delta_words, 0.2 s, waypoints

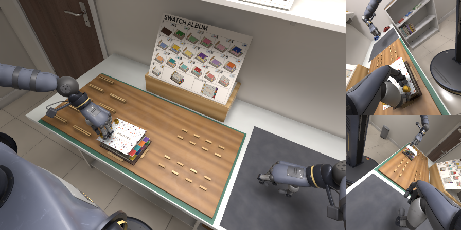R 349 633 233, 0 100 0, -88 0 48, 17, tips 17 24 107, 17 69 107, 6 43 74, -10 40 66, -21 39 60. L -266 656 456, -1 100 0, -90 -1 43, 23, tips 15 -28 125, 24 -66 126, 7 -66 125, -10 -40 66, -22 -39 60. Base. Camera 748, 3 76 65, 100 -3 0

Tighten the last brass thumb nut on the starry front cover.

R right 1 open 1t500499500i500500500m500500499r500500499l500500499 L near 1 ccw 19 close 1t500500500i500500500m500500500r500500500l500500499 B500500500
